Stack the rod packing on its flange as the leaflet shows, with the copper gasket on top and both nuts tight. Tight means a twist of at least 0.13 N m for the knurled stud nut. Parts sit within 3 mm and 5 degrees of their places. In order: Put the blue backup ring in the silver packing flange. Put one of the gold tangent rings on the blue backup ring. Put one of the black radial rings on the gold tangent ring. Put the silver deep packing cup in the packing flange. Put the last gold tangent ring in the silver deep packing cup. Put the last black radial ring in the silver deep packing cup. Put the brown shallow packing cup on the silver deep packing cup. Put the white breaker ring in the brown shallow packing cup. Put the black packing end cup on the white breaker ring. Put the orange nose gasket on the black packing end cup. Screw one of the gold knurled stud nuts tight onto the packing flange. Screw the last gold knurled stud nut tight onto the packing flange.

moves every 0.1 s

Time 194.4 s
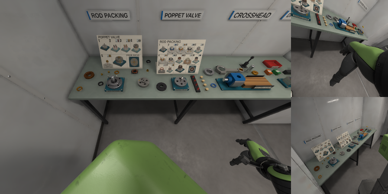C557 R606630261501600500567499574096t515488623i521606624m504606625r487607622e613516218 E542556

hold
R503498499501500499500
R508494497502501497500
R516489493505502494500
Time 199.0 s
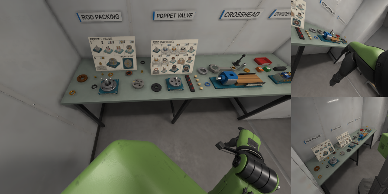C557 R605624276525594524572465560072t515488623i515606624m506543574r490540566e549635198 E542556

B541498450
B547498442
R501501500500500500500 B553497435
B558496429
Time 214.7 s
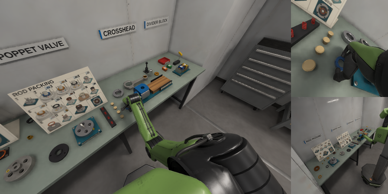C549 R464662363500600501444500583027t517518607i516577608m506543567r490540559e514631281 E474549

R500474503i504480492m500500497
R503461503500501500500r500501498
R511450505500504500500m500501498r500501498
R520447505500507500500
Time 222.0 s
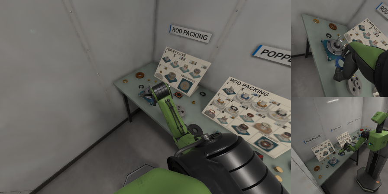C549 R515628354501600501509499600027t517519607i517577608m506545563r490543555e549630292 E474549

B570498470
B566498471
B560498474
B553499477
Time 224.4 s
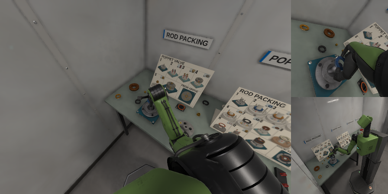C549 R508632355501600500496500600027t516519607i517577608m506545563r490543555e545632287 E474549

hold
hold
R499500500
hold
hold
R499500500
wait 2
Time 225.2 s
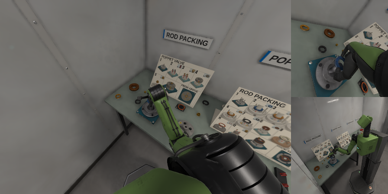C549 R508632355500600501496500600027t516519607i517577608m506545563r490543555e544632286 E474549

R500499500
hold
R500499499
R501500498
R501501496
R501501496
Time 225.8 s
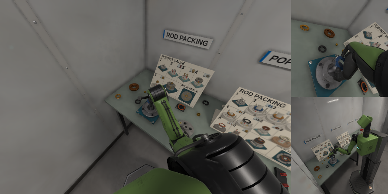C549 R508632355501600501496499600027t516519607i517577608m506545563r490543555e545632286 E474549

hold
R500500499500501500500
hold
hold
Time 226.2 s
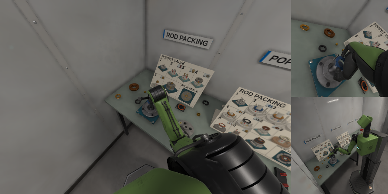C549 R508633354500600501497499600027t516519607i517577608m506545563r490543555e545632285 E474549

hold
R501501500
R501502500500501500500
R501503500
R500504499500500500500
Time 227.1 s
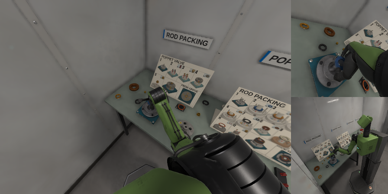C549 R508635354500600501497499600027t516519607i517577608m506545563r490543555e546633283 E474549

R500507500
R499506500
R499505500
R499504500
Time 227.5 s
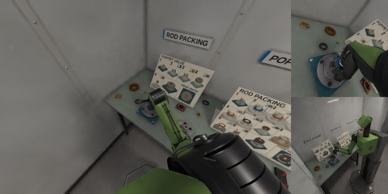C549 R508638354500600501496499600027t515519607i517577608m506545563r490543555e547633282 E474549

hold
hold
hold
Rt501510497i501489497
Rt501500500i500499500
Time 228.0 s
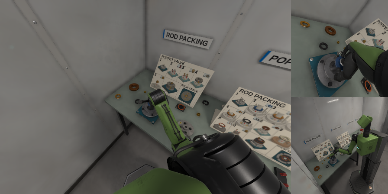C549 R508639354500600500496500600027t515519607i517577608m506545563r490543555e547634281 E474549

Rt499498500i500501500
R500500500t499497501i500503502
Rt499495503i500504504
Rt499495505i499504505m500499503r500499503
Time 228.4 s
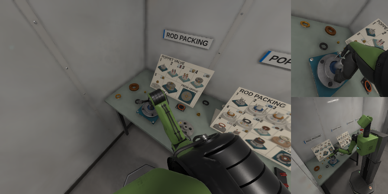C549 R508639354500600500496500600033t515515609i516581611m506545563r490543555e547634282 E474549

Rt500496503m500499506r500498506
Ri499500501r500497506
R500498500m500500506r500499506
R500493499m500500505r500500505
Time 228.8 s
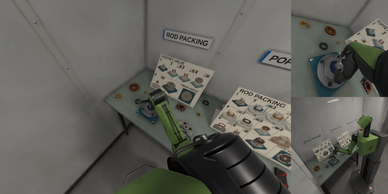C549 R509638354500600500496500600036t515512612i515582613m506544570r490540563e547634282 E474549

R499482499501500500500m500499505
R499467500503500500500
R499455501506499500500r500500501
R501451500509498500500
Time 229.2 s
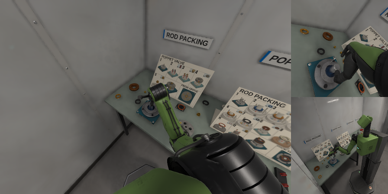C549 R508624354500600507495493600035t515512612i515582613m506543574r490540566e545631288 E474549

R502458498509498500500
R502471498507498500500
R500484499504499500500
hold
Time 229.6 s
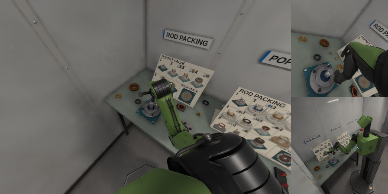C549 R509613354499599515493485599035t515512612i515582613m506543574r490540566e544629293 E474549

hold
hold
R500502499
R500509499e500509500
R500518500e500518500
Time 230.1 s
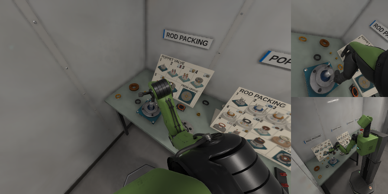C549 R509614354499599515493485599035t515512612i515582613m506543574r490540566e544629293 E474549

R500524500e500524500
R500524501e500523499
R500521500e499522501
R500514499e499516502
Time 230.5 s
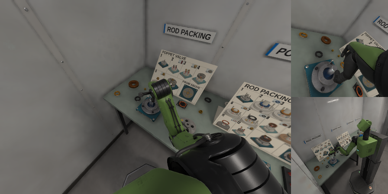C549 R509614354499599515493485599035t515512612i515582613m506543574r490540566e544629293 E474549

hold
hold
hold
hold
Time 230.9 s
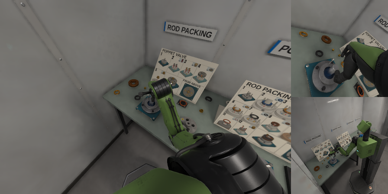C549 R509613354499599515493485599035t515512612i515582613m506543574r490540566e544629294 E474549

R494498508500499500500
R488497518500497500500
R479501532500495500500
R471506542499494501500
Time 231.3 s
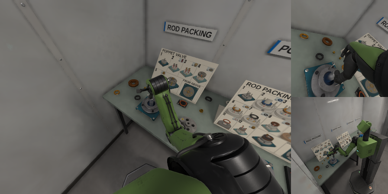C549 R504613361499599515489485598035t515512612i515582613m506543574r490540566e539627297 E474549

R465510547497493501500
R461511547497492500500
R458513544497491500500
R455515540497490500500
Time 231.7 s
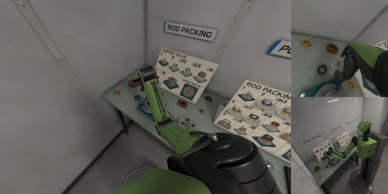C549 R489617379497599510479490597035t515512612i515582613m506543574r490540566e526621305 E474549

R452517536497489500500
R449519532498488500500
R446519525498488499500
R445518519498487499500
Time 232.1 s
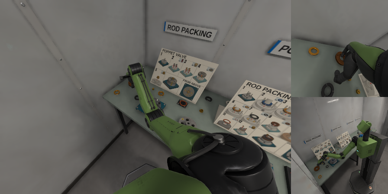C549 R471624391497600505465494594035t515512612i515582613m506543574r490540566e512611311 E474549

R444518512499486499500
R444520506499486499500
R449521499499487499500
R457520496500489499500
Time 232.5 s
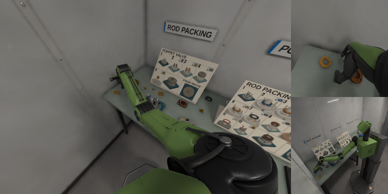C549 R449632395499600501448499585035t515512612i515582613m506543574r490540566e500600314 E474549

R471516495500493499500
R484511496500496500500
R494506498
hold
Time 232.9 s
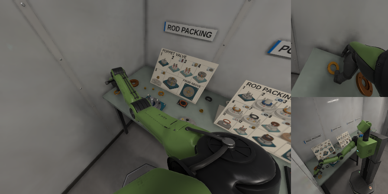C549 R439638393500600501440499580035t515512612i515582613m506543574r490540566e496597314 E474549

hold
hold
R499506498
R499511497500499500500
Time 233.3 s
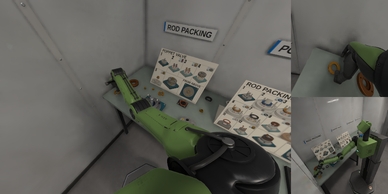C549 R438639392500600501440499580035t515512612i515582613m506543574r490540566e496597314 E474549

R499518496
R500520497
R500520498
R501516499
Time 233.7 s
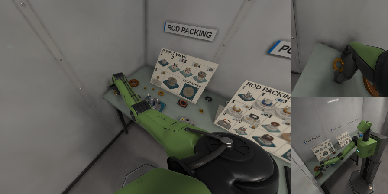C549 R438647391500600501439499580035t515512612i515582613m506543574r490540566e496599313 E474549

R500511500
R500508500
hold
Ri500501500
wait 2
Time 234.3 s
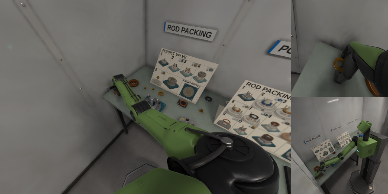C549 R438649392500600501440499580035t515512611i515581612m506543574r490540566e496599313 E474549

R502507499t502505495i501496495
R503509499500501500500
Ri500496496
Rt500500501i499500500
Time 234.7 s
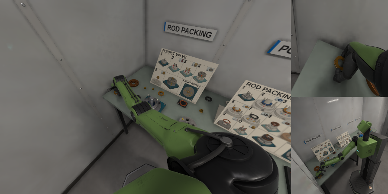C549 R439650392500600502440498580029t516517607i516578607m506543574r490540566e496600312 E474549

Rt499501501i500497501m500500499r500500499
Rt499503500i500496500m500500497r500500497
R501504500
Rt500506499i501494499m500500497r500500497
Rt500507498i501492498m500500497r500500497
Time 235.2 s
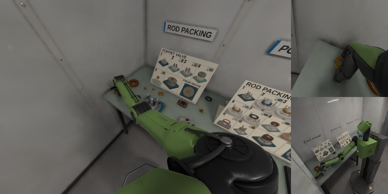C549 R439650392500600502440498580028t516517607i516577608m506543571r490540563e497600312 E474549

Rt501513497i502487496m500500497
Rt502519495i503481493m500500497r500500497
R501499500i503480493m500500497
R501492500t501519495m500500497r500501497
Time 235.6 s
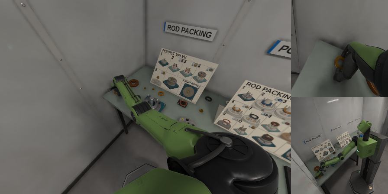C549 R439650392500600501440499580027t516518607i516577608m506543567r490540559e497601312 E474549

R501477499t501519494m500500497
R501460498500499500500
R504447493m500501498r500501498
R507442489500499500500
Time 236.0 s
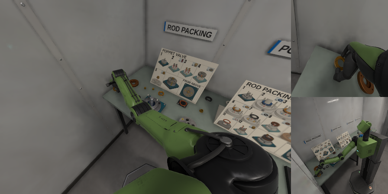C549 R440639391500600501440499580027t517518608i516577608m506543564r490541557e496601312 E474549

R510445485
R511452484
R510467487499499499500
R507480491
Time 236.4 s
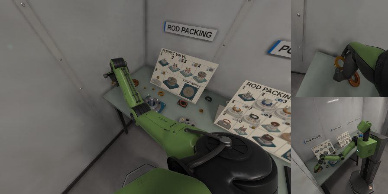C549 R444617385500600502439498579027t517518608i516577608m506544563r490542556e496601311 E474549

R503492495
R501497498
hold
hold
hold
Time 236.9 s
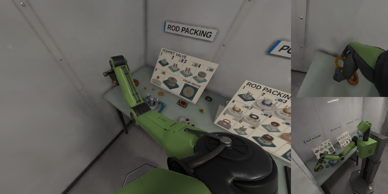C549 R445615383500600501438500579027t517518608i516577608m506544563r490542556e496601311 E474549

hold
hold
R501499500
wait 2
R500500500
hold
R500495500e500495500
R500486500e500487500
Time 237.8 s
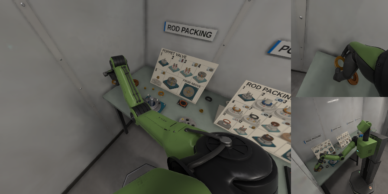C549 R446615383500600501438500579027t517518608i516577608m506544563r490542556e496601311 E474549

R500477500t500519493m500501499r500501500e500480500
R500474499e500477501
R500476500e500478500
R500482500e500480499
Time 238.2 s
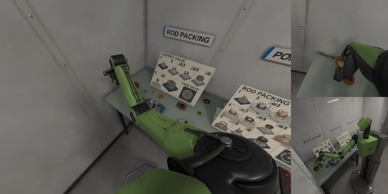C549 R446613383500600501438499579028t517519608i516577608m506545562r490543556e496600312 E474549

R500491500e501488498
hold
hold
hold
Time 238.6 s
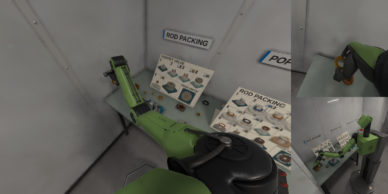C549 R446615383500600501438500579028t517519608i516577608m506545562r490543556e496601311 E474549

hold
R507497500500503501500
R517497500499506501500
R533503498498510501500
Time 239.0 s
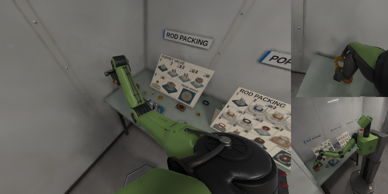C549 R449614383500600501442499581028t517519608i516577608m506545562r490543556e498602311 E474549

R546509495497514501500
R554514490497516501500
R555515486498516500500
R556516481499516500500
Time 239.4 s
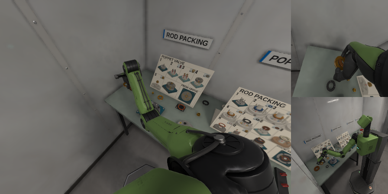C549 R468619380498600498460501592028t517519608i516577608m506545562r490543556e510613308 E474549

R555515477499516499500
R554513474499516499500t499519493i504479492
R552511472500515498500
R550510468501514498500
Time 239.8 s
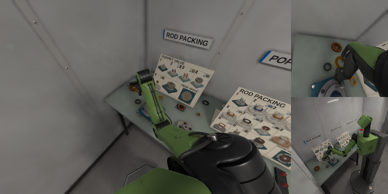C549 R490625370498600498481501598027t515519608i517577608m506545562r490543556e526624300 E474549

R546510465501512498500
R539511465501510498500
R531511470501508498500
R520510480
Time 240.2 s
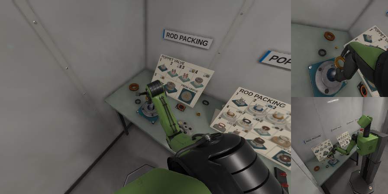C549 R506629357500600501496499600027t515519607i517577608m506545562r490543556e542631290 E474549

R510509489500502499500
R503506496
R501502499
hold
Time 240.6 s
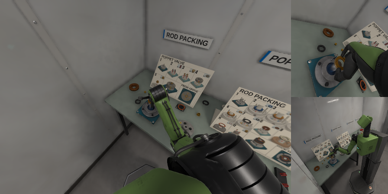C549 R509632354501600501498499600027t514519607i517577608m506545562r490543556e546632286 E474549

hold
R500501500
R500503500
R499505499t502519493
R499506499500499500500
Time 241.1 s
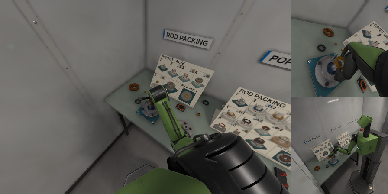C549 R509633354501600501497499600027t515519607i517577608m506545562r490543556e546632285 E474549

R500506499
R500507500
R500507500
R500506500
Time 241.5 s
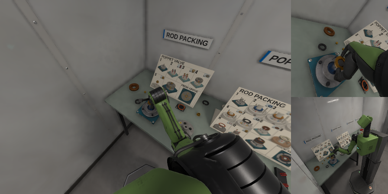C549 R509636354501600501497499600027t515519607i517577608m506545562r490543556e547633283 E474549

R500505499500499500500
R499505500
R499505500
R499505500t503519493i502480492
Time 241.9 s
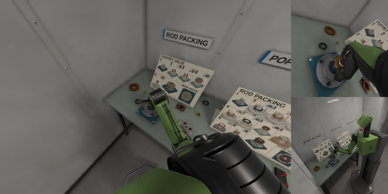C549 R509638354501600501496499600027t515519607i517577608m506545562r490543556e547633282 E474549

R499504499
hold
hold
hold
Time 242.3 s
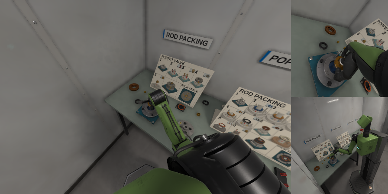C549 R509639354501600501496499600027t516519607i516578608m506545562r490543556e547634281 E474549

Rt501511497i502488497
Rt500501500i500499500
Rt500499500i500501500
Rt499497501i499503502
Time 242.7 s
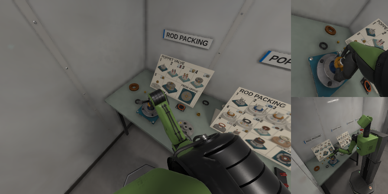C549 R509639354501600501496499600028t516519608i516578608m506545562r490543556e548634281 E474549

Rt499495503i499504504
Rt499495504i499503504m500499505r500498504
Rt500496503m500499506r500497506
R500501500m500500506r500497507
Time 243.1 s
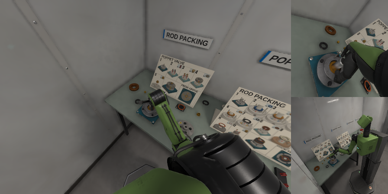C549 R509639354501600501496499600035t515513611i515582613m506544567r490540561e548634281 E474549

R500498500m500500506r500499506
R500493500m500500505
R500482501501501500500m500499505
R499468502r500500501
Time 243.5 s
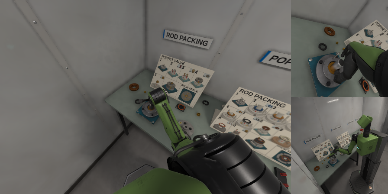C549 R509636354501600501496499600036t515512612i515582613m506544573r490540565e547633283 E474549

R491463510502499500500
R477471526502494500500
R465487540501489500500
R457504546500487500500
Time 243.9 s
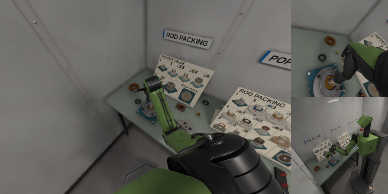C549 R499625366500600503486497599035t515512612i515582613m506543574r490540566e536628295 E474549

R458522542499487500500
R462537532499488500500
R471546520499491500500
R482549509500494500500
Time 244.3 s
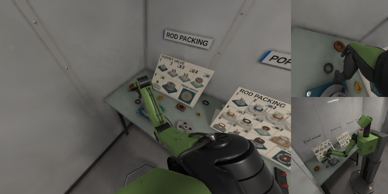C549 R485640377501600500472500596035t515512612i515582613m506543574r490540566e525625298 E474549

R492544503
R497532499501498500500
R499518499
R500508499
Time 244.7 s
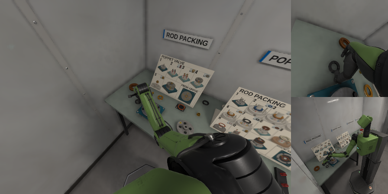C549 R483651377501600501469499595035t515512612i515582613m506543574r490540566e525628294 E474549

hold
hold
hold
R499505500
R498510501
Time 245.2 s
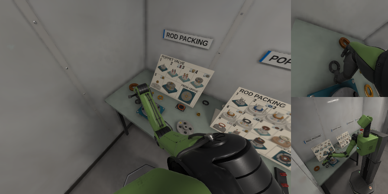C549 R484651377501600501469499595035t515512612i515582613m506543574r490540566e525628293 E474549

R498516501500500500500
R499519501
R500519500500500500500
R500515500
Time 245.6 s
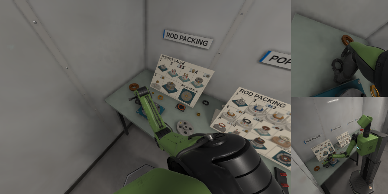C549 R483659378500600501469499595035t515512612i515582613m506543574r490540566e526629292 E474549

R500509500
R500506500
R500503500
hold
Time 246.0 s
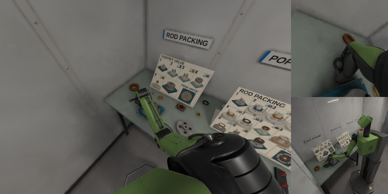C549 R483661378500600501469499595035t515512611i515582613m506543574r490540566e526629292 E474549

hold
R501506499t501505495i501495495
R501508498
R501507498i501495496
